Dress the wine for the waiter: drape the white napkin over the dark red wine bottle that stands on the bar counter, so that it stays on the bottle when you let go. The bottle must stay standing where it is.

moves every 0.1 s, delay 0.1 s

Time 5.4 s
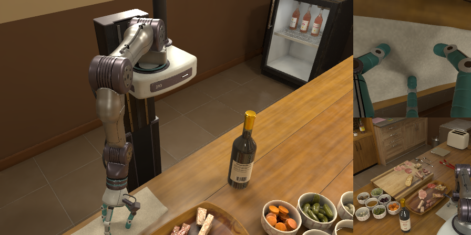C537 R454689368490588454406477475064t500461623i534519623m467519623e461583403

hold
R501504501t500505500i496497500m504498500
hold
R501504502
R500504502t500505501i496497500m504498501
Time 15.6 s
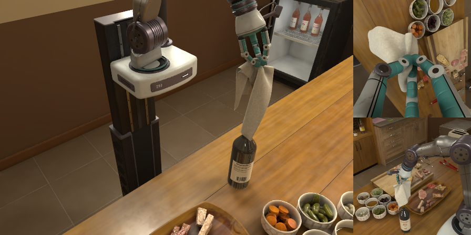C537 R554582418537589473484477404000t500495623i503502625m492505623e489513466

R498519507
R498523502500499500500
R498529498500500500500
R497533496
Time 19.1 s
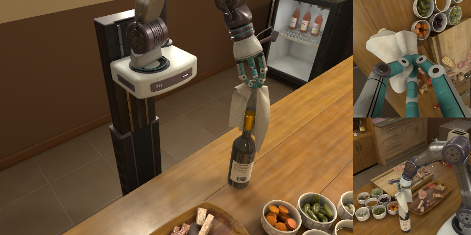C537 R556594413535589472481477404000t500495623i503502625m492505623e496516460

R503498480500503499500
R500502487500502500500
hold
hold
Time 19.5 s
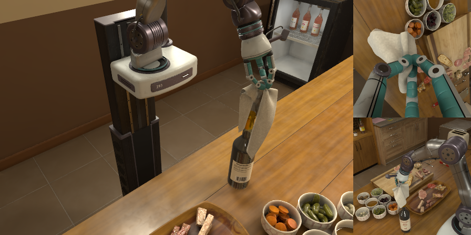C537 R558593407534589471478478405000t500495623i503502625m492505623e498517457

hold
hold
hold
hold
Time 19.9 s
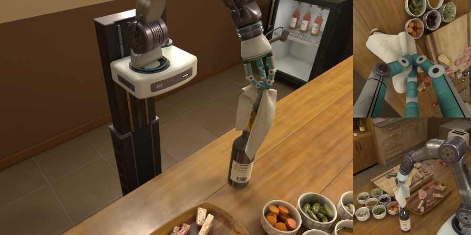C537 R557593407534589471478477405000t500495623i503502625m492505623e498517457

hold
hold
hold
hold
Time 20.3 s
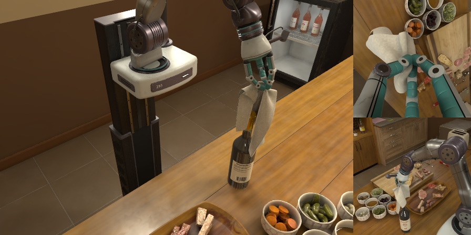C537 R557593407534589471478477405000t500495623i503502625m492505623e498517457

hold
hold
hold
hold
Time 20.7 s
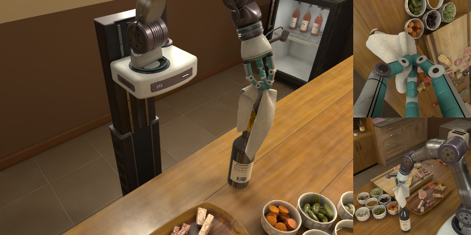C537 R557593407534589471478477405000t500495623i503502625m492505623e498517457

hold
hold
hold
hold
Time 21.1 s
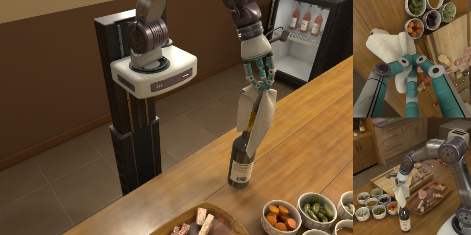C537 R557593407534589471478477405000t500495623i503502625m492505623e498517457

hold
hold
hold
hold
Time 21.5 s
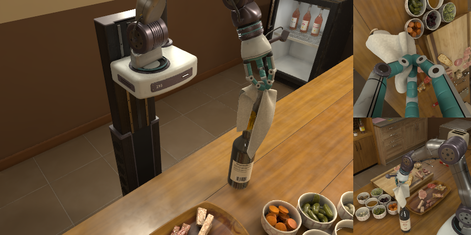C537 R557593407534589471478477405000t500495623i503502625m492505623e498517457

hold
hold
hold
hold
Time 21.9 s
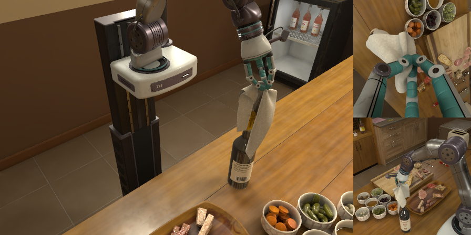C537 R557593407534589471478477405000t500495623i503502625m492505623e498517457

hold
hold
hold
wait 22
R500507496500501499500
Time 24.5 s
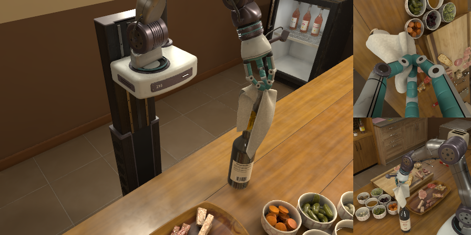C537 R557593407534589471478477405000t500495623i503502625m492505623e498517457

R501514492
R500520494
R498522498
R495523503
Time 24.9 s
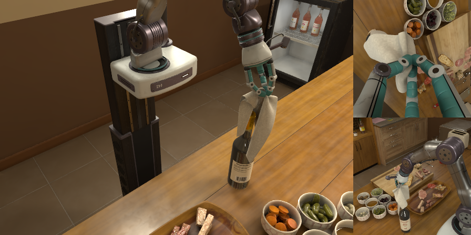C537 R558599405534589470477477405000t500495623i503502625m492505623e501519454

R493522505
R492521508500499500500
R491519510
R490517512500499500500
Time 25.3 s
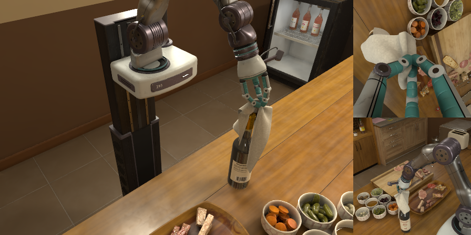C537 R556609408535589470478477405000t500495623i503502625m492505623e503520453

R489515513
R488513513500499500500
R489511511500499500500
R493506506
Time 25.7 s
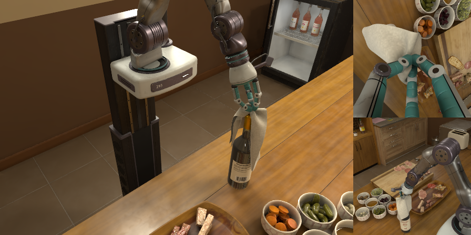C537 R552614413535589470478477405000t500495623i503502625m492505623e503520454

R497502502
hold
hold
hold
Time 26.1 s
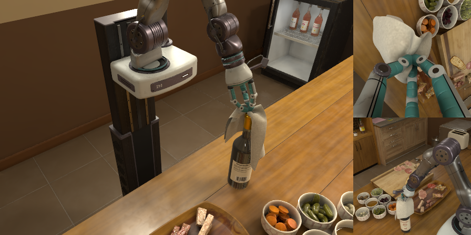C537 R551615414535589471479477405000t500495623i503502625m492505623e503520454

hold
hold
hold
hold
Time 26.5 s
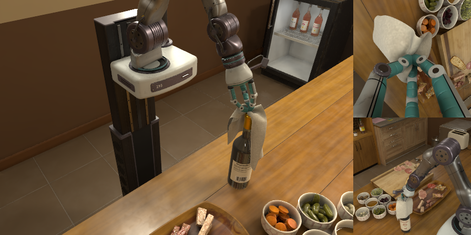C537 R551615414535589471479477405000t500495623i503502625m492505623e503520454

hold
hold
hold
hold
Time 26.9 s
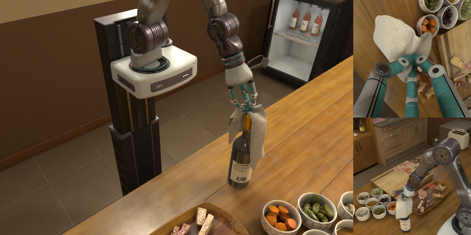C537 R551615414535589471479477405000t500495623i503502625m492505623e503520454

hold
hold
hold
hold
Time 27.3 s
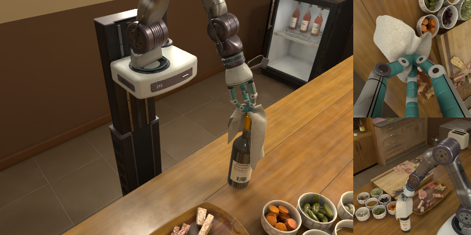C537 R551615414535589471479477405000t500495623i503502625m492505623e503520454

hold
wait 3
R501497493500501500500
R504494486500502500500
R506492480500503500500
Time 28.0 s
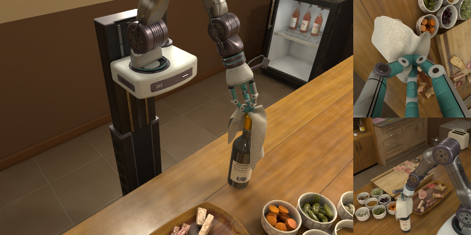C537 R552614412535589470478477405000t500495623i503502625m492505623e503520453

R506492478500503500500
R506492478500503500500
R505493478500503500500
R503493480
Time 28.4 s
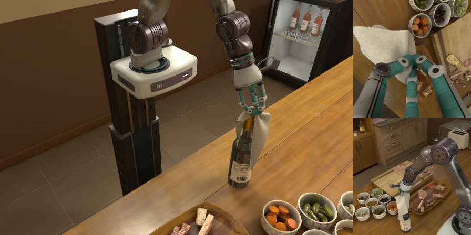C537 R555611404533589469474478406000t500495623i503502625m492505623e505522450

R502494484500502500500
R500496491
hold
R498499499499500499500
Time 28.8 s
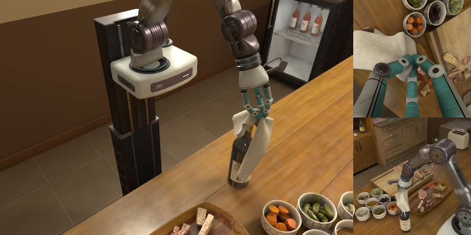C537 R556609399533589469472477407000t500495623i503502625m492505623e505523448

hold
hold
hold
hold
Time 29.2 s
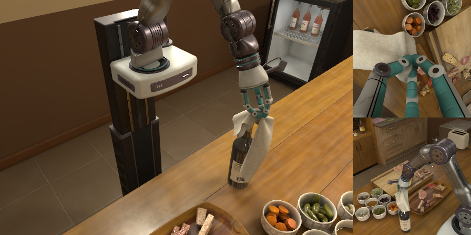C537 R556609399533589468472477407000t500495623i503502625m492505623e505523448

hold
hold
hold
hold
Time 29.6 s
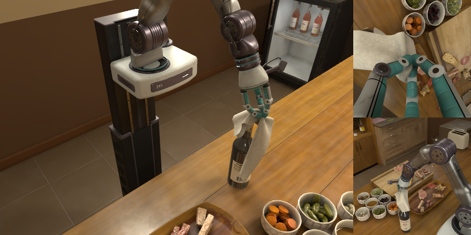C537 R556609399533589468472477407000t500495623i503502625m492505623e505523448

hold
hold
hold
hold
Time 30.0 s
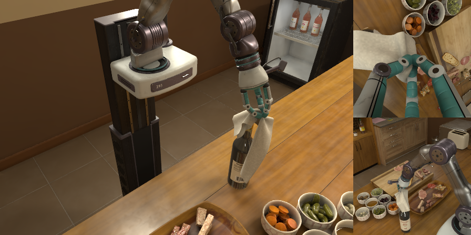C537 R556609399533589468472477407000t500495623i503502625m492505623e505523448

hold
hold
hold
hold
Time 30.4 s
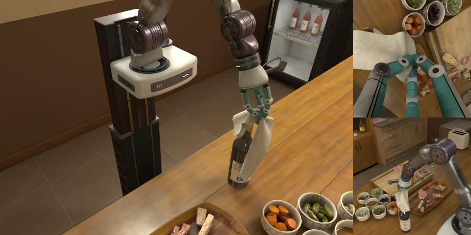C537 R556609399533589468472477407000t500495623i503502625m492505623e505523448

hold
hold
hold
hold
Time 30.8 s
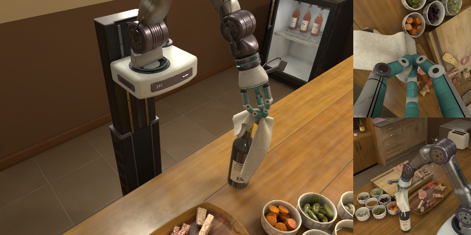C537 R556609399533589468472477407000t500495623i503502625m492505623e505523448

hold
hold
hold
hold
hold
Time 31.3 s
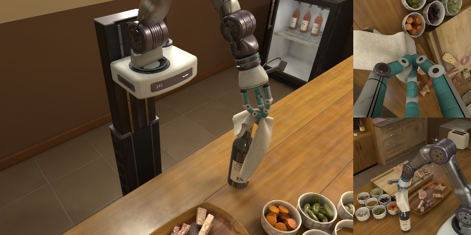C537 R556609399533589468472477407000t500495623i503502625m492505623e505523448

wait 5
R496505505501499500500
R494509511
R492510516500498500500
R490508519500497500500
R490506520500497500500
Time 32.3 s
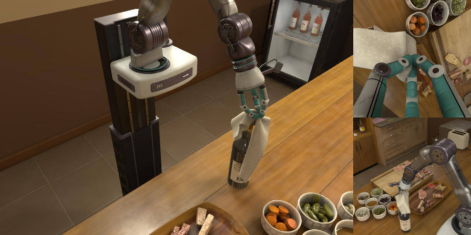C537 R554613404534589469474477406000t500495623i503502625m492505623e504522450

R490504520500497500500
R491504518
R492504516501498500500
R495503510
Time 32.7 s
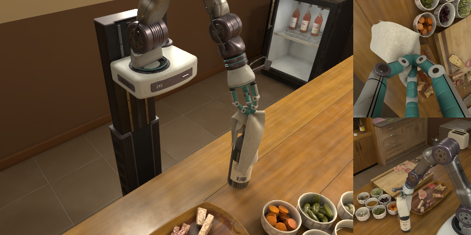C537 R551615412535589470477477405000t500495623i503502625m492505623e503520453

hold
hold
hold
hold
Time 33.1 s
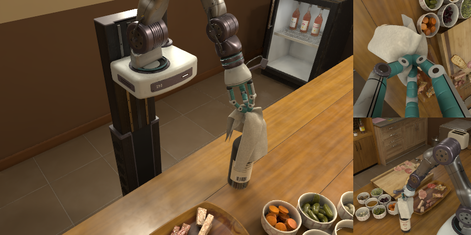C537 R550615414535589471478477405000t500495623i503502625m492505623e503520453

R499500500500499500500
hold
hold
hold
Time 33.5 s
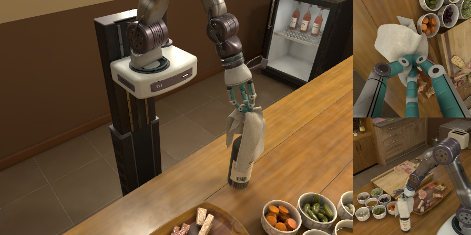C537 R550615414535589471479477405000t500495623i503502625m492505623e503520453

hold
Rt500512493i483490486m516491490
Rt500497499i498499495m503499497
R499499499t500470502i525514501m478513502
